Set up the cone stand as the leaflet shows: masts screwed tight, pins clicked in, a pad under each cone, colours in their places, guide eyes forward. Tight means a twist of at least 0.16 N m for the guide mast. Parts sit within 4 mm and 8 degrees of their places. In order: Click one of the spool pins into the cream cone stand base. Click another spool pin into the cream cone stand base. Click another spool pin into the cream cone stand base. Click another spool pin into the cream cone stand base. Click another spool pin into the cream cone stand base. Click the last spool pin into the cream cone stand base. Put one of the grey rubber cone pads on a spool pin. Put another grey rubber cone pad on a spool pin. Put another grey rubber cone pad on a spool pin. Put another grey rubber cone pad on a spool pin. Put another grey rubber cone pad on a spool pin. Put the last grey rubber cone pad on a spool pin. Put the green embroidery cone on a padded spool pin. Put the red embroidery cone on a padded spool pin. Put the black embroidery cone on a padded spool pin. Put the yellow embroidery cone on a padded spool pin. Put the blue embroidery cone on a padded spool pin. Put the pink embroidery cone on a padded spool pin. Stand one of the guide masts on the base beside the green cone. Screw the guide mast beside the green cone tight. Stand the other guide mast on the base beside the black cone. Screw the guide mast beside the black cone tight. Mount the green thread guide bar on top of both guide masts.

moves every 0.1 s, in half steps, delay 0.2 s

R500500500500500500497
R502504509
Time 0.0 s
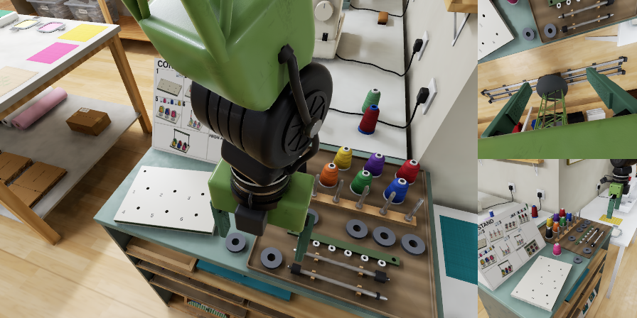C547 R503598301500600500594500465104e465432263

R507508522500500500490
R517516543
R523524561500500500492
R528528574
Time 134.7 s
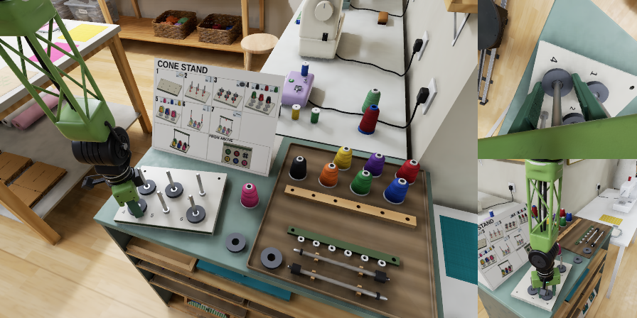C547 R418666362500600500458500591050e417489343

hold
hold
hold
hold
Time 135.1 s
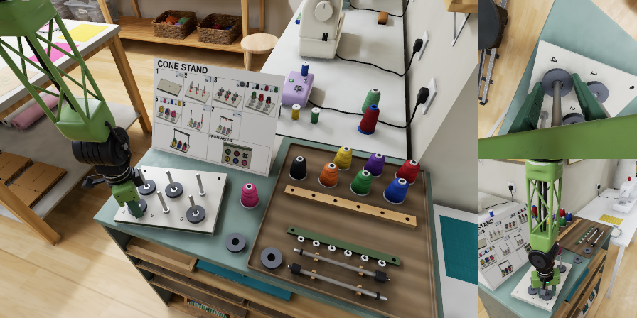C547 R418666362500600500458500591050e417489343

hold
R500500500500500500514
R502500500500500500511
hold
R500500500
hold
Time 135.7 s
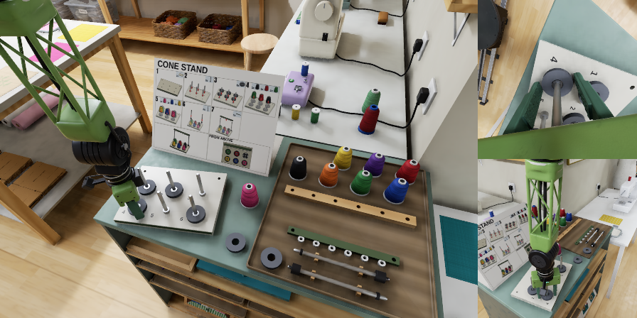C547 R418666362500600500458500591061e417489343

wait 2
R500488500
R500474500
R500458500
R500446502
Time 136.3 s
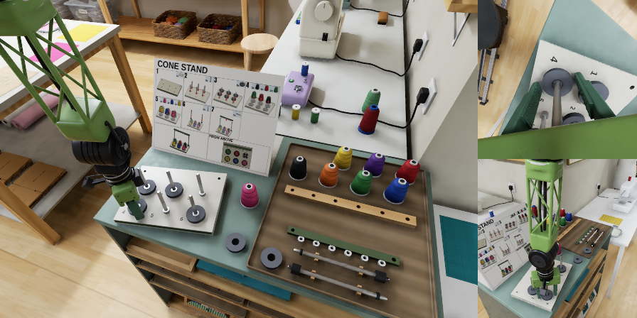C547 R418664362500600500458500591061e417486342

R500428502
R500414500
R502410498
R509418498
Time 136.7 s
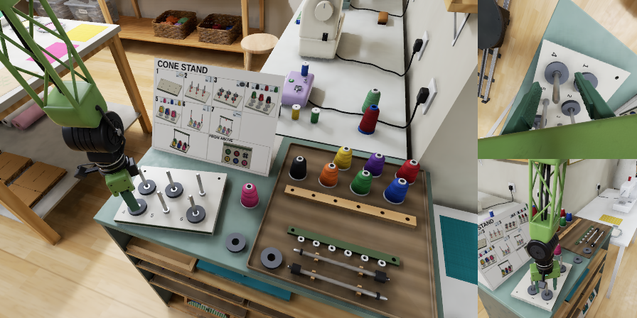C547 R418649362500600500458500591061e416474333

R531444489
R559472476
R579492469
R584498464
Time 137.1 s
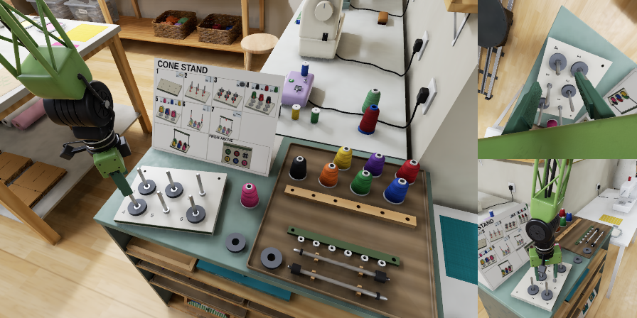C547 R423637360500600500458500591061e420463324

R585502462
R587504462
R586504464
R584504464
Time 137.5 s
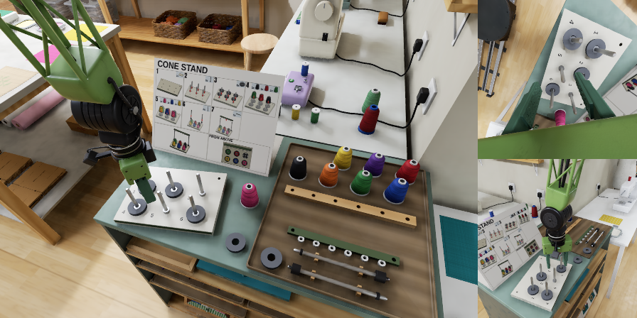C547 R441637353500600500458500591061e435462320

R584504464
R587506462500500500504
R589504463
R586502464
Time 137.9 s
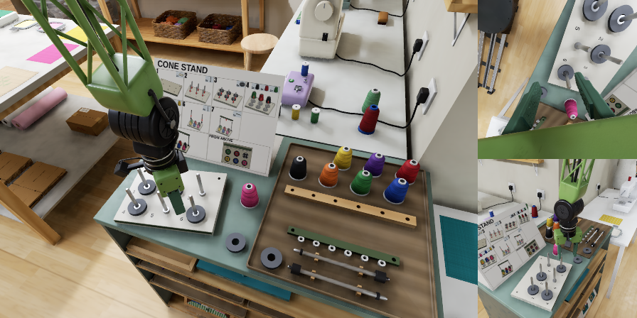C547 R459637345499600500458500591061e450463315

R586502464
R587504462
R589506463
R589506463
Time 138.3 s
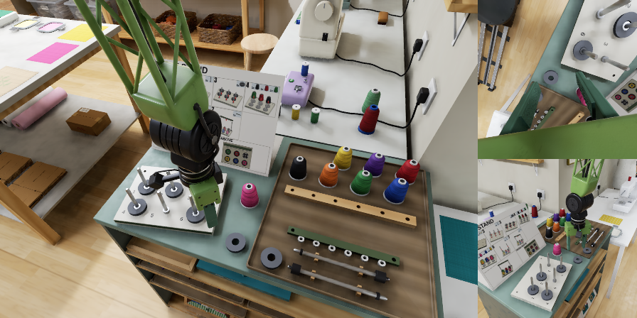C547 R477638337499600500458500591065e465464309

R588506465498500498503
R586506466498500498503
R579512469500500500496
R568522470
